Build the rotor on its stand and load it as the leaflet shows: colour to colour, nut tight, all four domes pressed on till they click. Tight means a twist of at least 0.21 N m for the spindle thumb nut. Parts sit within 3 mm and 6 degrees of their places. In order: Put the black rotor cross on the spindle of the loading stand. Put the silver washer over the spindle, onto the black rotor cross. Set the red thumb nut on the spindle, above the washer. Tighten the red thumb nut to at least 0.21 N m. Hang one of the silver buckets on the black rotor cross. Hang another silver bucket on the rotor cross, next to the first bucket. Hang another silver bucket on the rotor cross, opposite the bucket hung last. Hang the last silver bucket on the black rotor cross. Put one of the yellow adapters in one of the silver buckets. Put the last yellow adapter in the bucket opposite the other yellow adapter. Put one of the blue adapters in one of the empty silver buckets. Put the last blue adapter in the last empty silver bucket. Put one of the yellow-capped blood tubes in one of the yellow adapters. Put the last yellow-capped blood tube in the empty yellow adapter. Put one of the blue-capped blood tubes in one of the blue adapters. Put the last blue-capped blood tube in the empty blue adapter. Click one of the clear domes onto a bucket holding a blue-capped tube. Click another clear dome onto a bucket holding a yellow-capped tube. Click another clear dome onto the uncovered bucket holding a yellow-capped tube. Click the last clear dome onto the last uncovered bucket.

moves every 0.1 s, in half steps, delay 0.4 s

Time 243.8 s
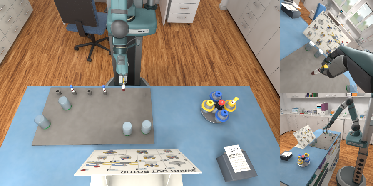C556 R490656378498600498504498400009t516534624i522556625m504560625e485537464

R617498487498476498500
R617498487500476500500
R617498487500478500500
R615498488498480498500
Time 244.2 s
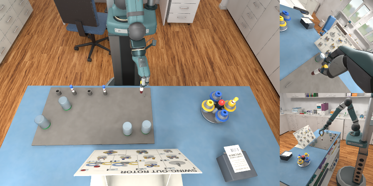C556 R513656375498600498524498403009t516534624i522556625m504560625e491538461

R615498488498480498500
R615498488500480498500
R615498488500482498500
R615498488498482498500
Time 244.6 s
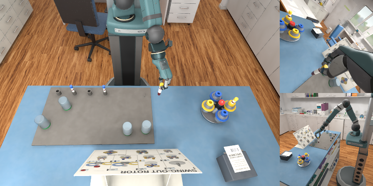C556 R537655371498600497540498408009t516534624i522556625m504560625e499542456

R614496490498484498500
R612498490500484498500
R611498488500486498500
R611500488498486498500
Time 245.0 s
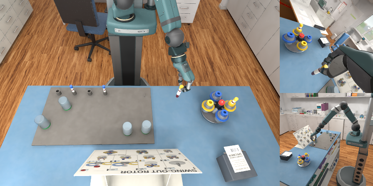C556 R561655368499600497553498415009t516534624i522556625m504560625e509547451

R605504488498486498500
R582510493498490498500
R554516495500494498500
R526512498
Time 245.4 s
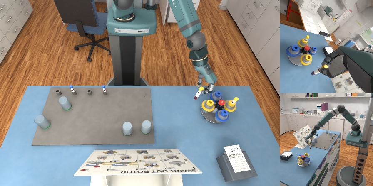C556 R584654365500600496562498422009t516534624i522556625m504560625e519555447

hold
hold
hold
R500516500
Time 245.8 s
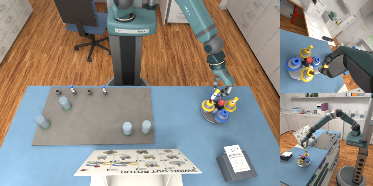C556 R602656363500600496568497427009t516534624i522556625m504560625e528564443

R500536500
R500552500
R500560502t500509497
R500552502
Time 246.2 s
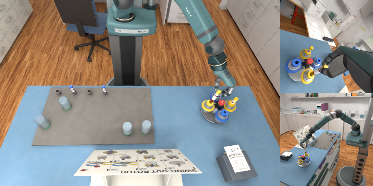C556 R603657363500600496568497427009t516534624i522556625m504560625e529565443

R498540500
R498522500
hold
hold
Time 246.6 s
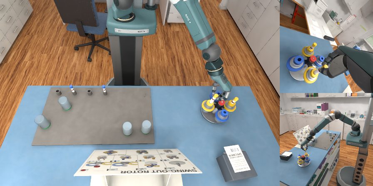C556 R603667363500600496568497427009t516534624i522556625m504560625e531570441

Rt500507498i499496498m500496498
Rt500502499i500499499m500499499
Rt500499500i500501500m500501500
Rt500497500i500503500m500503500
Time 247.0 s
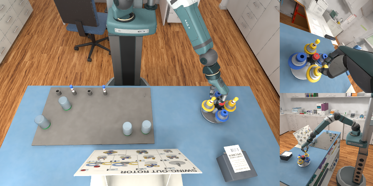C556 R603672363500600496568496427009t516534624i522556625m504560625e532572439

Rt500495500i500505500m500505500
Rt500490500i500513500m500509500
R500498500t500494500i500511500
Rm500504500
R498494500
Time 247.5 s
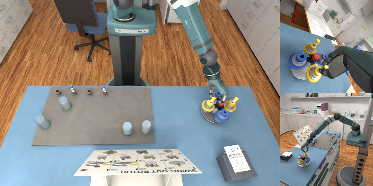C556 R603672363500600496568497427014t516531624i522558625m504562625e532572439

R490470501500500500500
R474446504500502500500
R443446511500506500500
R411460516500510500500
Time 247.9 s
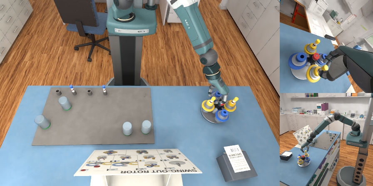C556 R603672363500600496568497427031t516524624i522569625m504570625e532572439

R395480519502512500500
R389498520502514500500
R389510520502514500500
R389514518502516500500
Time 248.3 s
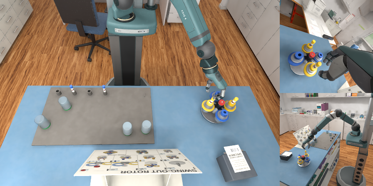C556 R594663365501600495566496425031t516524624i522570625m504570625e527564443

R387516518502516502500
R387516518502516502500
R387516518500518500500
R387516518500520500500
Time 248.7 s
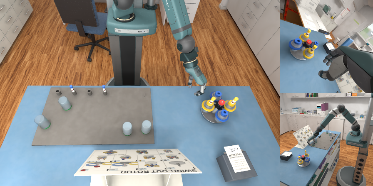C556 R571662370501600495557496418031t516524624i522570625m504570625e516553448

R387516518502520502500
R387516518502520502500
R387516516500522500500
R385516518500524500500
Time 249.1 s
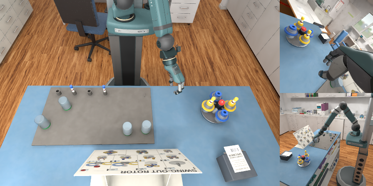C556 R548666374501600495546496411031t516524624i522570625m504570625e507547450

R385516518500524500500
R385516518500526502500
R385516518502526502500
R383516519502528500500
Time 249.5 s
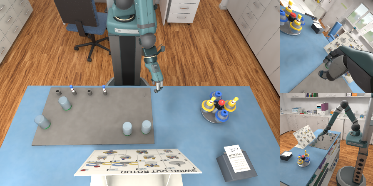C556 R524669379501600496531496405031t516524624i522570625m504570625e498544452

R383516519500530500500
R383516519500530500500
R383516519500530502500
R383518519500530502500
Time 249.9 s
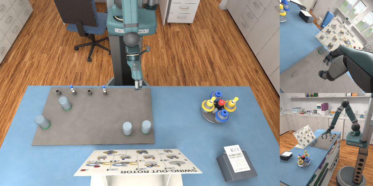C556 R501672384500600497512497401031t516524624i522570625m504570625e490542453

R383518519500530502500
R389520518500528502500
R417528516500522502500
R447532509500514500500
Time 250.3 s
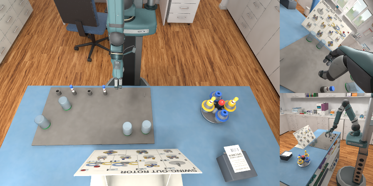C556 R478676388500600496490496401031t516524624i522570625m504570625e481542452

R472522505
hold
hold
hold
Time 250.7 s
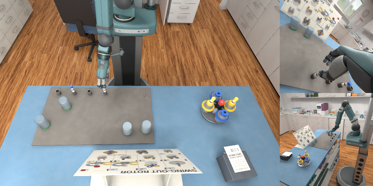C556 R459681392500600496472496404031t516524624i522570625m504570625e472545449

hold
R498500498
R498506498500500500500
R498520500
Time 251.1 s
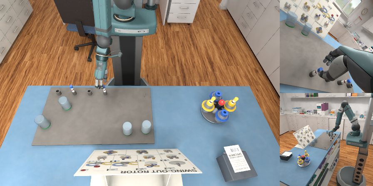C556 R457683392499600496470496405031t516524624i522570625m504570625e470547447

R500530500
R500530500
R500522500
hold
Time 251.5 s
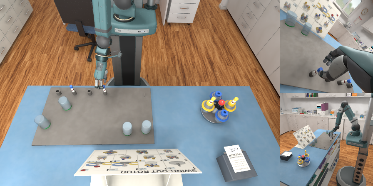C556 R456684392499600496470496405031t516524624i522570625m504570625e469547447

hold
hold
hold
Rt499504500i500496500m500495500
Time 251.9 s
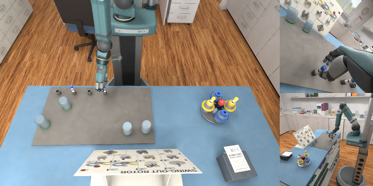C556 R456689392499600497470497405031t516524624i522570625m504570625e468552441

hold
Ri500496500m500495500
Rt500503500i500496500m500495500
Ri500496500m500495500
Rt500503500i500496500m500495500
Rt500503500i500496500m500495500
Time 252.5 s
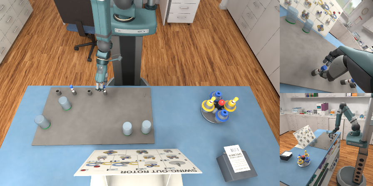C556 R456689392499600497470496405025t515527624i522567625m504566625e468552441

Rt500503500i500496500m500495500
Rt500503500i500496500m500495500
Rt500503500i500496500m500494500
Rt500499500i500495500m501499499
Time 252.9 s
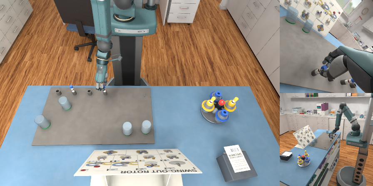C556 R456689392499600497470496405017t515530624i521562625m504560625e468552441

R500498500t500501500i499499500m501499499
R500486500t500506499i499498499m500498499
R500468500t501511497i499497498m500497499
R500454500i500496498
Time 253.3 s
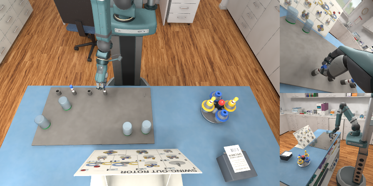C556 R456689392499600497470496405009t515532624i522558625m503555626e468552441

R500448500i500494498m500495498
R500458500t500507498i500495498
hold
Rm501497499
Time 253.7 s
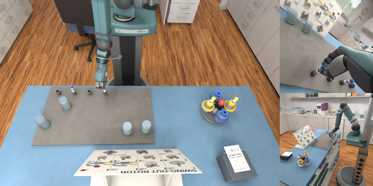C556 R456686392499600497470496405008t515533624i521557625m504554626e468549444

hold
hold
R524488494500492500500
R553478485500484500500
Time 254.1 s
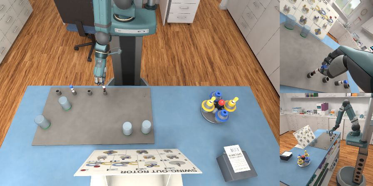C556 R456678392499600496470496405007t516533624i521557625m503553625e471544452

R580478479500478500500
R596484475500474500500
R606486472500472500500t500508498m500496498
R610488470500472500500t500510498i499494499
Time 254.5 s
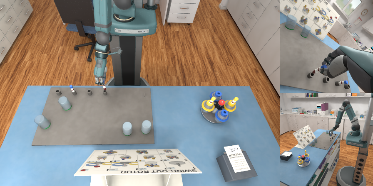C556 R458677391499600497472496404008t516533624i521557625m504554626e472543452

R612488472500472500500t500511497i499494498m500495498
R612490472500472500500
R612490472500474498500i500493498
R612488472498474498500
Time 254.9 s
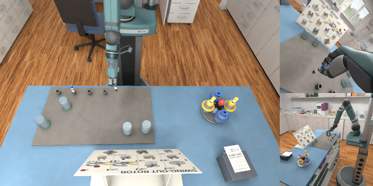C556 R477673386499600496491496401007t516533624i521557625m504554626e480542454

R612488472498476498500
R612488474500476498500
R612490474500478500500
R612490472500478500500
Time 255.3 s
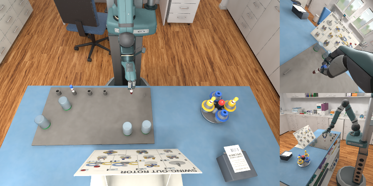C556 R499671380499600497511497401007t516534624i521557625m504554626e488542453

R612490474500480498500
R610488474498480498500
R610488474498482498500
R610488474500482500500
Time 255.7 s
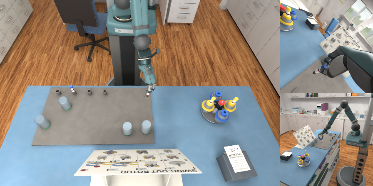C556 R522668373500600496529496404007t515534624i522557626m504554626e496544450

R608490474500484500500
R608490474498484498500
R608488474498486498500
R606488474500486498500
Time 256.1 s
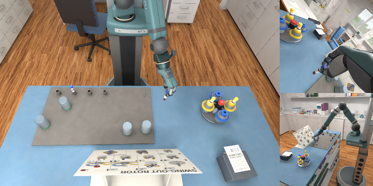C556 R545666367500600496542496409007t515534624i522557626m504554626e505548447

R606488474500486500500
R606490474498486500500
R606490474498488498500
R606488474498490498500
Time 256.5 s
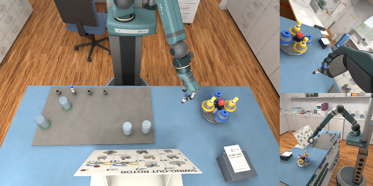C556 R567663361501600496553496415007t515534624i522557626m504554626e514555443

R598490475498490498500
R590492476498492498500
R581494481498492498500
R571498482498494498500
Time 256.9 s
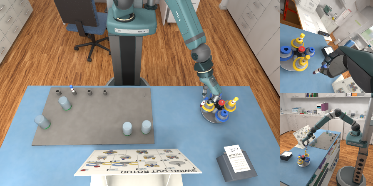C556 R590661354501600496561496421006t515534624i522557626m504554626e524565439

R549506488500496498500
R530514493t500509498i499494498m501496498
R514508497t500507498i499495498
R504502500m501497498
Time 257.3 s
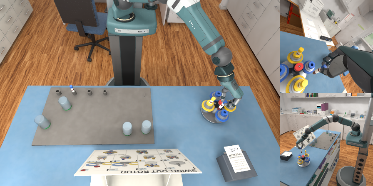C556 R610659349501600495566496425006t515534624i522557626m504554626e533580435

hold
hold
R498514500
R498528500
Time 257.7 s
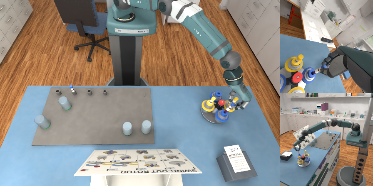C556 R618661347502600495568495426007t515533624i522557626m504554626e537590433

R498540500
R500540500t500509497
R500536500m500496498
R500530500
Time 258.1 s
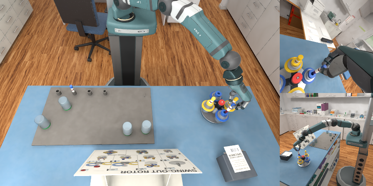C556 R618662347502600495568495426007t515533624i522557625m504554626e538590433

R498516500i499494498
hold
hold
hold
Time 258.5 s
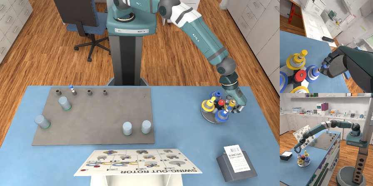C556 R617671347502600495568495426007t515534624i522557625m504554626e538594432

Rt500507498i500495498m500497499
R500500500t500502500i500498500m500499500
Rt500499500i500501500m500501500
Rt500497500i500503500m500503500
Rt500495500i500505500m500505500
